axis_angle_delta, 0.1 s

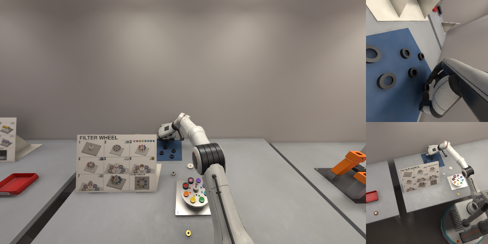R 859 269 22, 48 2 -88, -4 100 0, 14, tips 24 42 154, 24 92 156, 9 62 95, -14 58 85, -30 57 77. Base. Camera 34 155 629, 88 -2 -47, -3 -100 0

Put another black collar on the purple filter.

position: 0.0 0.0 0.0; gripper: 1.1; thumb: 0.0 0.2 -0.1; index: 0.0 -0.1 -0.1; middle: 0.0 0.0 0.1; ring: 0.0 0.0 0.0; little: 0.1 0.0 0.0
base: 0.0 0.0 0.0
